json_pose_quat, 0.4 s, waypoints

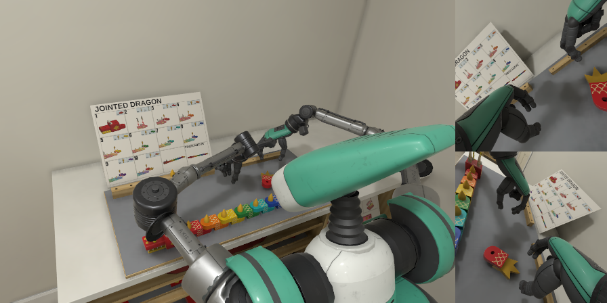R 660 -201 101, 0 0 -100, 57 82 0, 54, tips 14 12 124, 24 81 125, 7 81 125, -10 40 66, -22 39 59. L 624 -9 85, 2 0 -100, -100 -1 -2, 30, tips 15 -24 124, 24 -69 125, 7 -69 125, -10 -40 66, -21 -39 59. Base. Camera -129 419 726, 75 -41 -53, -45 -89 6
{"right": {"position": [0.660, -0.201, 0.101], "rotation": [0.002, 0.299, 0.954, 0.002], "gripper": 0.054, "thumb": [0.014, 0.012, 0.124], "index": [0.024, 0.081, 0.125], "middle": [0.007, 0.081, 0.125], "ring": [-0.010, 0.040, 0.066], "little": [-0.022, 0.039, 0.059]}, "left": {"position": [0.624, -0.009, 0.085], "rotation": [0.005, -0.712, 0.702, -0.007], "gripper": 0.030, "thumb": [0.015, -0.024, 0.124], "index": [0.024, -0.069, 0.125], "middle": [0.007, -0.069, 0.125], "ring": [-0.010, -0.040, 0.066], "little": [-0.021, -0.039, 0.059]}, "base": [0.000, 0.000, 0.000]}

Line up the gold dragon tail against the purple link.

{"right": {"position": [0.617, -0.163, 0.067], "rotation": [0.002, 0.301, 0.954, 0.003], "index": [0.024, 0.080, 0.126], "middle": [0.007, 0.080, 0.125], "ring": [-0.010, 0.040, 0.065], "little": [-0.021, 0.039, 0.059]}, "left": {"position": [0.691, 0.074, 0.085], "rotation": [0.008, -0.710, 0.704, -0.013], "index": [0.023, -0.069, 0.125]}, "base": [0.000, 0.000, -0.001]}
